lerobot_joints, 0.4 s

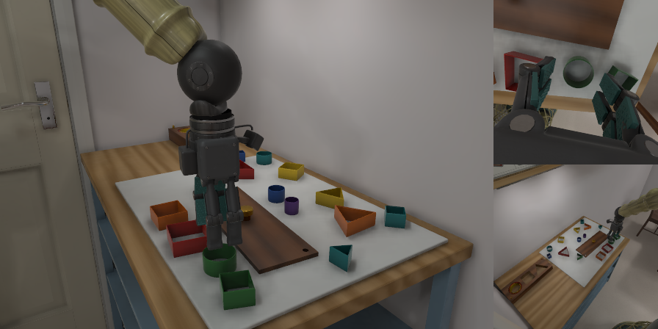R joints 160 12 -60 115 17 -45 -31, 384 -709 82, 1 0 -100, -66 -75 -1, 67. Torso joints 455. Base. Camera -43 -1012 358, 82 48 -32, 50 -87 -2
{"j1.pos": 159.8, "j2.pos": 12.3, "j3.pos": -60.3, "j4.pos": 115.3, "j5.pos": 17.0, "j6.pos": -45.3, "j7.pos": -31.4, "grip.pos": 60, "t1.pos": 455.5, "forward.pos": 0.0, "left.pos": 0.0, "turn_left.pos": 0.0}

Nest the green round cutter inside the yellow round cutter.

{"j1.pos": 159.4, "j2.pos": 12.9, "j3.pos": -60.3, "j4.pos": 115.5, "j5.pos": 16.9, "j6.pos": -44.2, "j7.pos": -31.6, "grip.pos": 60, "t1.pos": 455.5, "forward.pos": 0.0, "left.pos": 0.0, "turn_left.pos": 0.0}
